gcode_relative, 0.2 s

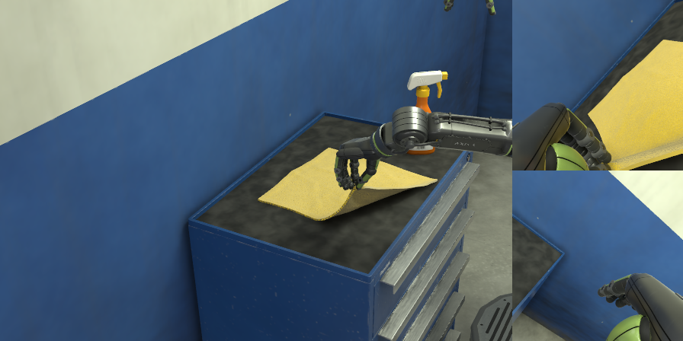R 356 59 337, 0 0 -100, 100 0 0, 96, tips 15 -12 123, 21 106 124, 4 106 125, -13 107 122, -28 104 102. L 396 669 112, 18 1 -98, -96 24 -17, 0, tips 15 -35 123, 21 -49 125, 3 -45 124, -12 -47 122, -28 -49 109. Camera -159 1861 867, 49 -72 -48, -84 -54 -6

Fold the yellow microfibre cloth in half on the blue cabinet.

T1 G91 G1 X0.4 Y0.3 Z-0.1
T2 G91 G1 X27.7 Y0.8 Z15.2 A0.0 B-1.9 C7.8 S0.0
